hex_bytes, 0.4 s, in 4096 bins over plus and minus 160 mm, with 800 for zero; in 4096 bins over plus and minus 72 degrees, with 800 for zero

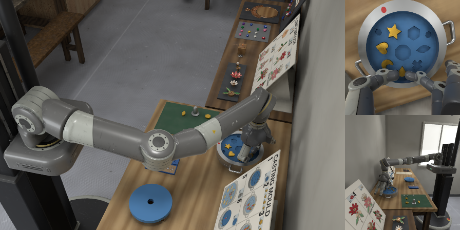R 293 1095 922, 2 100 2, 67 -3 74, 12, tips 0 -20 158, 30 111 168, 0 16 160, -30 114 166. Camera 1122, -1 69 72, 100 1 0

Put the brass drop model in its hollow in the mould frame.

7FD800806800800800EE08007D480F8008008008008208158007E1827
